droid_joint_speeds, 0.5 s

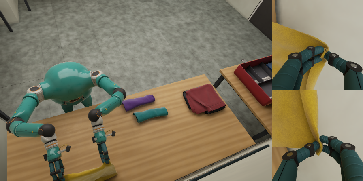R joints 143 52 -65 70 52 -71 57, 775 -111 1195, 94 4 -34, 34 -14 93, 0, tips 0 -3 142, 12 12 147, -12 14 145. L joints 143 51 -63 68 52 -71 -125, 776 106 1196, 94 -5 -34, 35 13 93, 0, tips 0 20 144, 12 5 143, -12 4 144. Torso joints 280. Base. Camera 976 103 2130, -48 27 -83, 38 92 8

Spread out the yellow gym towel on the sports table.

[0.00, -0.01, 0.00, -0.01, 0.00, 0.01, 0.00, 1.00, 0.000, 0.000, 0.000, 0.000, 0.000, 0.000, 0.000, 0.000, 0.000, 0.00, 0.00, 0.00, -0.01, 0.00, 0.01, 0.00, 1.00, 0.000, 0.000, 0.000, 0.000, 0.000, 0.000, 0.000, 0.000, 0.000, 0.000, -0.134, 0.000, -0.009]
